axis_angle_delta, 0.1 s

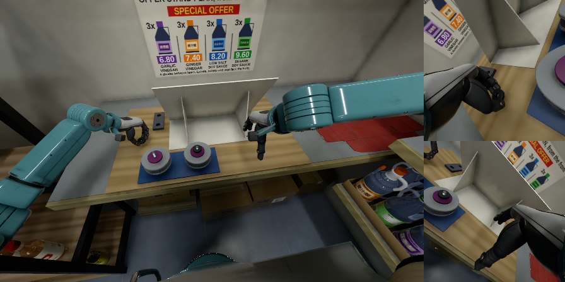R 416 -191 173, 0 0 -100, 100 -1 0, 96, tips 15 -12 123, 24 105 125, 6 106 125. L 592 205 57, 0 0 -100, -87 50 0, 24, tips 15 -26 124, 24 -65 125, 7 -65 125. Base. Camera 129 -13 529, 65 -11 -75, -16 -99 0

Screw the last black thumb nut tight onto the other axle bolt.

right thumb: 0.0 0.0 0.1; index: 0.0 0.0 0.0; middle: 0.0 0.0 0.0
left position: -1.2 -0.7 1.0; gripper: 1.0; thumb: 0.1 -1.2 -0.3; index: -0.1 0.6 -0.2; middle: 0.0 0.6 -0.2
base: 0.0 0.0 0.0
